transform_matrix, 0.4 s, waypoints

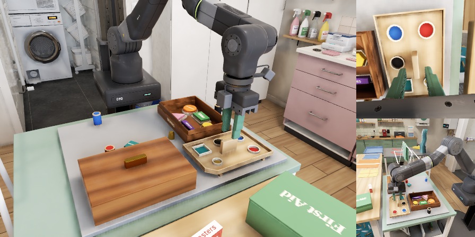R 746 87 90, 0 0 -100, 100 4 0, 32. Base. Camera 1202 -292 435, -79 39 -48, 43 90 2
matrix: -0.037 0.999 -0.002 0.746 0.999 0.037 0.000 0.087 0.001 -0.002 -1.000 0.090; gripper: 0.032
base: 0.000 0.000 0.000

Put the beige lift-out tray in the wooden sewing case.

matrix: -0.037 0.999 -0.002 0.747 0.999 0.037 0.000 0.088 0.001 -0.002 -1.000 0.047
